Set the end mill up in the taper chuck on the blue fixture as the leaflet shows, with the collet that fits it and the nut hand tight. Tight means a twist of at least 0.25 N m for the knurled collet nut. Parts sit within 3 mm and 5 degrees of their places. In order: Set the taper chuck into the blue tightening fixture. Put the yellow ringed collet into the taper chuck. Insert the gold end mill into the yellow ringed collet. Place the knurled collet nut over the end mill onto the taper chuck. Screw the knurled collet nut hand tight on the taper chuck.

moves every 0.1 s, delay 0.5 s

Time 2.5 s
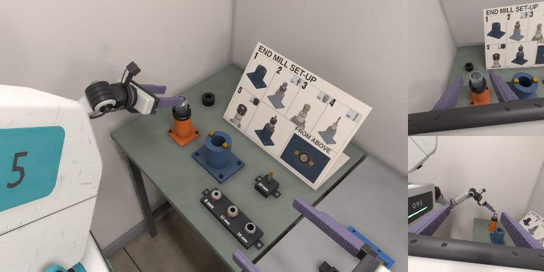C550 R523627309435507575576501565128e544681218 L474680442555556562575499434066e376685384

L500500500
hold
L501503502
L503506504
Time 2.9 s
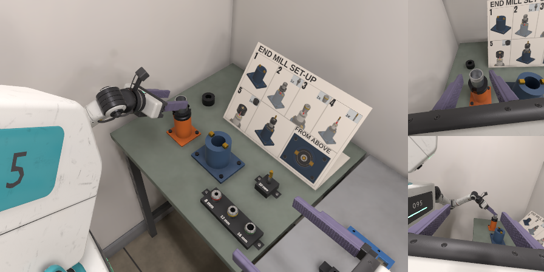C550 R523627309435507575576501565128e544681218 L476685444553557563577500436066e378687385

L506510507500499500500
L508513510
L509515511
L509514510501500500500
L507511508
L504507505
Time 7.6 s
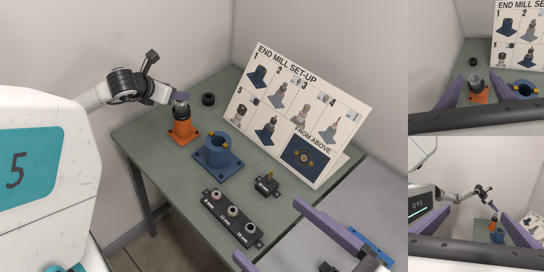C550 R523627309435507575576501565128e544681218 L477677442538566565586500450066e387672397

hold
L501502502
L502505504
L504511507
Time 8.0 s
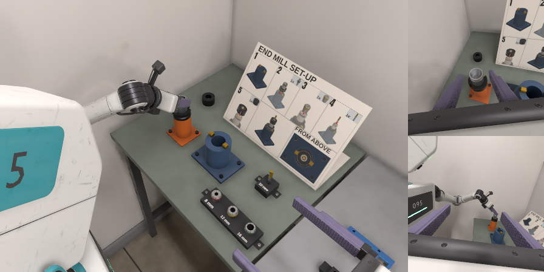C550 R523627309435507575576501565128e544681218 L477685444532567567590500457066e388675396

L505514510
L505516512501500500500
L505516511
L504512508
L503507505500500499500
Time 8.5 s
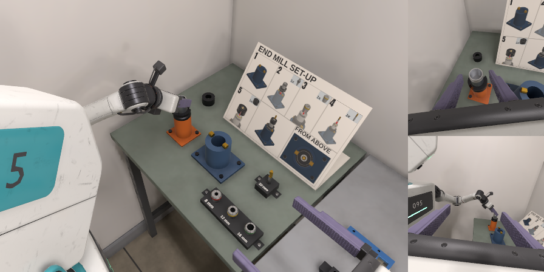C550 R523627309435507575576501565128e544681218 L477686445532567567590500457066e388675396

L501503502
L500501501
hold
L500500500500500500460
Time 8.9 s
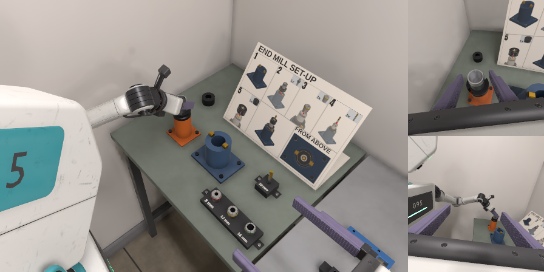C550 R523627309435507575576501565128e544681218 L479693450532567567590501457066e389677395

L500500500500500500460
L500500500500500500460
L500500500500500500460
L500500500500500500461
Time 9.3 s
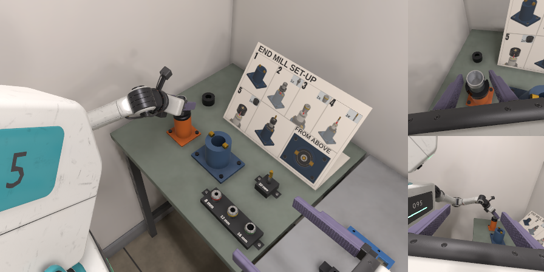C550 R523627309435507575576501565128e544681218 L480695451533567567590500457066e389678394

hold
hold
hold
hold
hold
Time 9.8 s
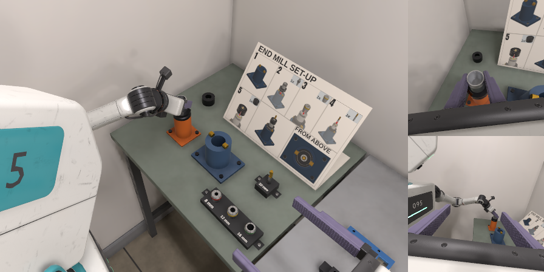C550 R523627309435507575576501565128e544681218 L480695451533567567590500457039e389678394

L500494500500501500500
L501487499500503500500
L501472499501507500500
L501457499501509500500
L501446498501511499500
L502445497501513499500
L506449494502515499500
L512458487502516499500e510490506
L521471478501517499500
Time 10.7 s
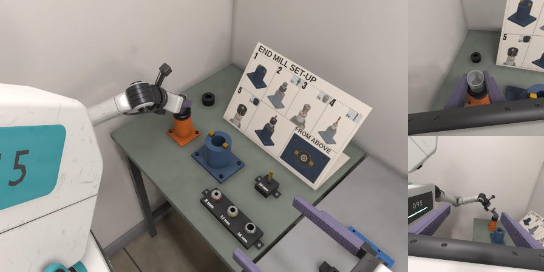C550 R523627309435507575576502565128e544681218 L480691451536568565588500452039e388676395

L530484469501518499500
L535493464501518499500
L535496463501519499500
L535498462500519499500
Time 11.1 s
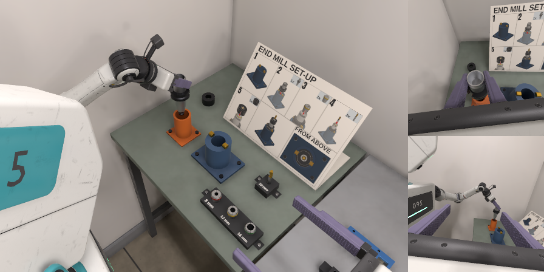C550 R523627309435507575576501566128e544681218 L482670449548568556576500435039e389667399

L534500463500519500500
L529506467500518500500
L522515473500517499500
L513528483500516499500
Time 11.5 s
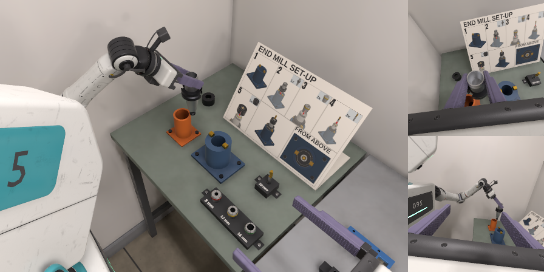C550 R523627309435507575576501565128e544681218 L494663438561567542557500418039e396667401

L505536492500515500500e489519491
L500539497500512500500
L499535497500510500500
L498524498501507501500
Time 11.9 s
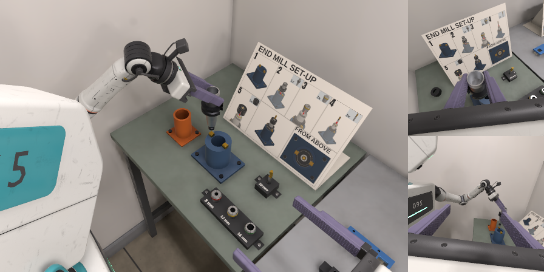C550 R523627309435507575576501565128e544681218 L508664422570567523531500405039e405669401

L498512499501504500500
L499504499500502500500
hold
L499496499
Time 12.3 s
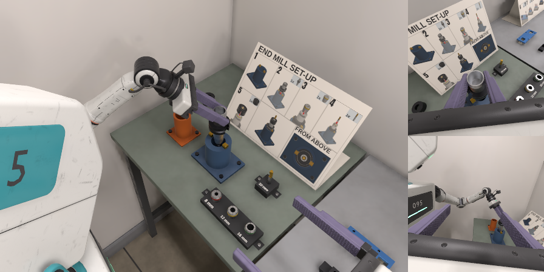C550 R523627309435507575576501565128e544681218 L513680417575566506509500400039e402677397

hold
hold
hold
hold
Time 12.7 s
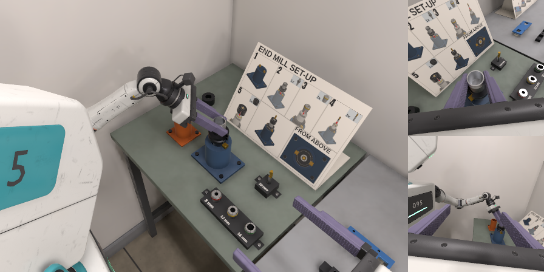C550 R523627309435507575576501565128e544681218 L512689417574567501501500400039e399679396

L499496499
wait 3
L499498499500500499500
L498500499
L498502499
L499502499
L500502499
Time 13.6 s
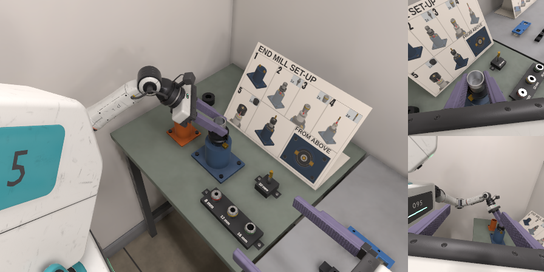C550 R523627309435507575576501565128e544681218 L512688417574567501501500400039e400679396

L499502499
L499502500
L499502500
L499502499
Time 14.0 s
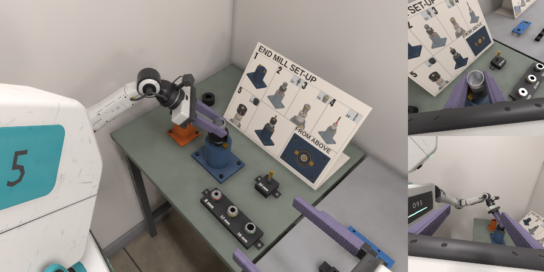C550 R523627309435507575576501566128e544681218 L512690417574567501501500400039e399680396

L499502499
L499500499
hold
hold
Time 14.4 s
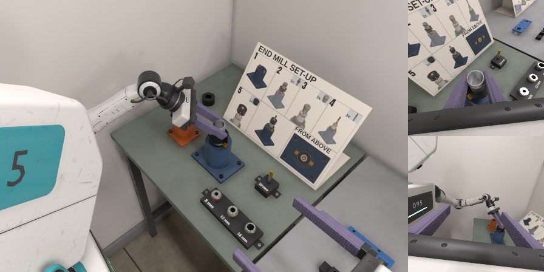C550 R523627309435507575576501565128e544681218 L512692417574567501501500400039e398680395

L500501499500501500519
hold
hold
hold
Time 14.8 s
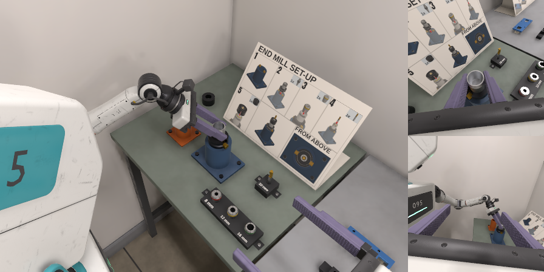C550 R523627309435507575576501565128e544681218 L512694417575567501501500400039e397681395

L499502500
hold
L498498500
L496493500
L491485500
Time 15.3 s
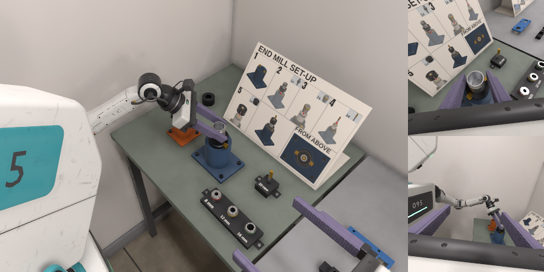C550 R523627309435507575576501565128e544681218 L512693417575566500500500400058e398681395

L486476500
L486473495500500500494
L490479488
L496488476500501500500
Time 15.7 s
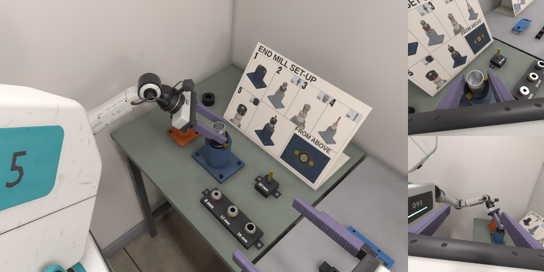C550 R523627309435507575576501565128e544681218 L512693417575567500500500400058e397681395

L501497464
L505505454500502501500e504509497
L508511447500503501500
L508519445
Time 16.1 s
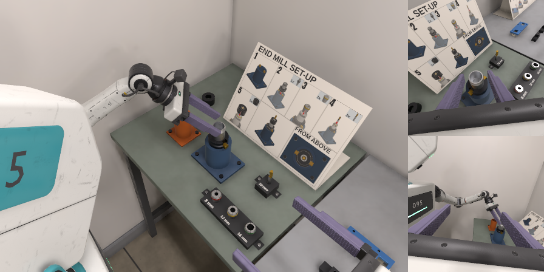C550 R523627309435507575576501566128e544681218 L507684416575566500500500400058e394677396

L507526447499502500500
L507531450
L508536454500502500500
L509537462500502500500
